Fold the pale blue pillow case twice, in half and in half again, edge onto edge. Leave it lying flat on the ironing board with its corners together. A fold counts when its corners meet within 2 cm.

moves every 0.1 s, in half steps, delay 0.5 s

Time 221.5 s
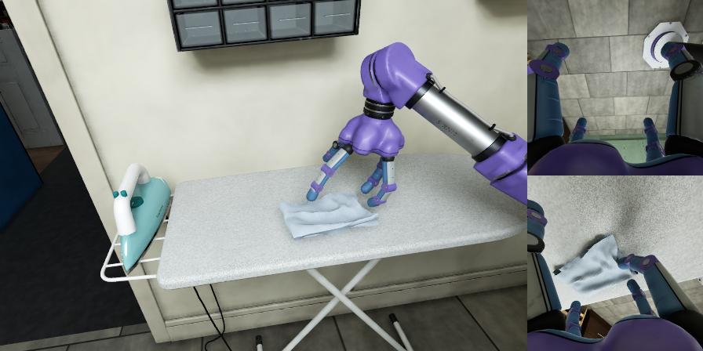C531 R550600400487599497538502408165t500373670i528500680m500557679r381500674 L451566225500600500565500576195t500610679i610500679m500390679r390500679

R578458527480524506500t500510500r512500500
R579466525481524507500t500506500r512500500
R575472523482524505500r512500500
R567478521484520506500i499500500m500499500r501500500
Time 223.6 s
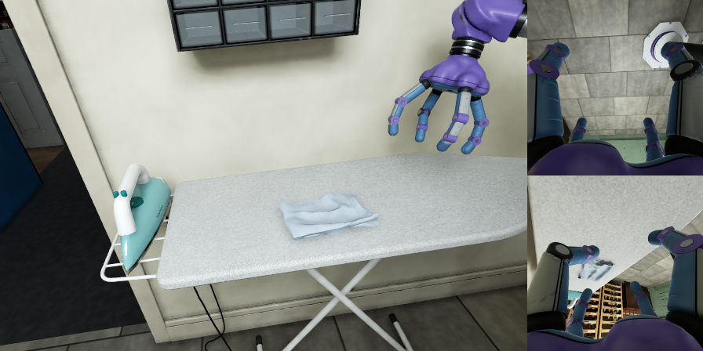C531 R591578413470592475496472404085t500453681i591500678m500557681r409500678 L451566225500600500565500576195t500610679i610500679m500390679r390500679

Ri512500495r493500499
Ri509500497r493500499
Ri507500497r493500498
Ri506500498r493500498
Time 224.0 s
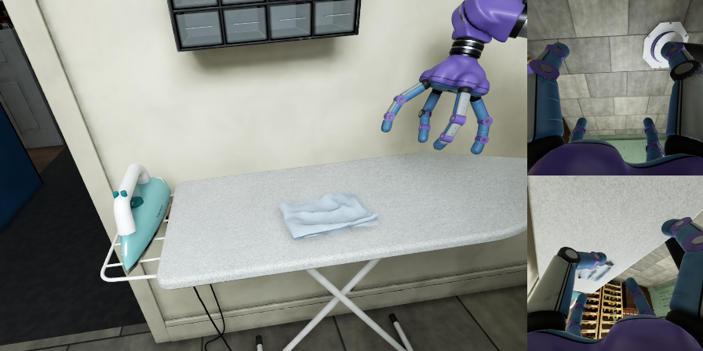C531 R591578413470592475496472404056t500465679i614500671m500541680r392500675 L451566225500600500565500576195t500610679i610500679m500390679r390500679

R491502496503498499500i506500497r493500498
R471506491506494496500i506500498r494500498
R450512485511490496500i506500497r496500498
R432518480514486494500i506500497r498500499
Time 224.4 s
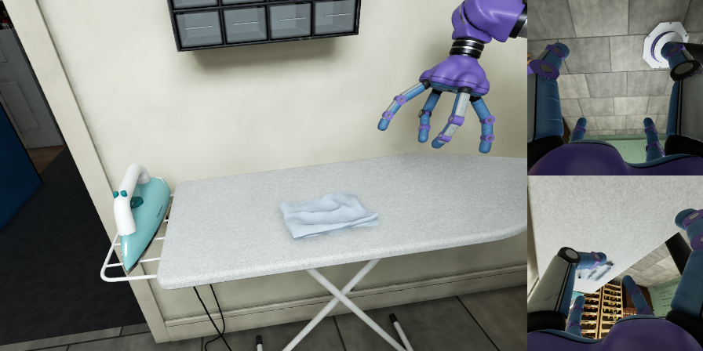C531 R591578413470592475496472404050t500465679i627500666m500535679r384500674 L451566225500600500565500576195t500610679i610500679m500390679r390500679

R423526476517484493500i505500497
R416534475519484493500i504500498
R416542475520482494500
R419550474520482492500
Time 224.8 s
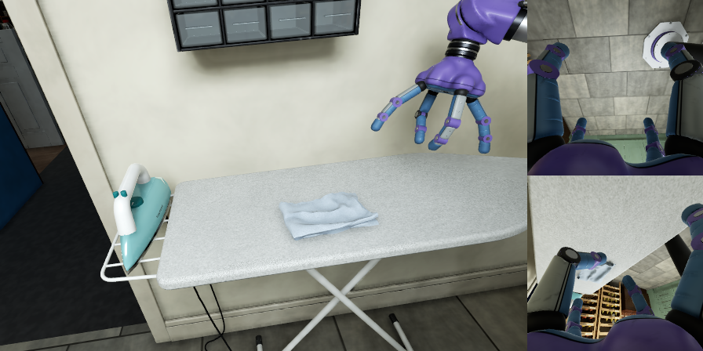C531 R587579411472593476498475403050t500465679i634500664m500535679r377500672 L451566225500600500565500576195t500610679i610500679m500390679r390500679

R423554476519484493500
R431556478516486494500
R441552480516488494500
R448548484513490495500
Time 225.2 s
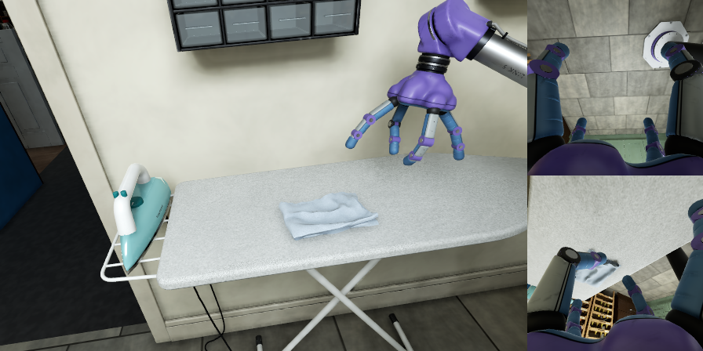C531 R569587406479597486511489401050t500465679i640500661m500535679r375500671 L452566225500600499565501576195t500610679i610500679m500390679r390500679

R461546488507492495500
R478548496498496490500
R487544498495500491500
R494534499
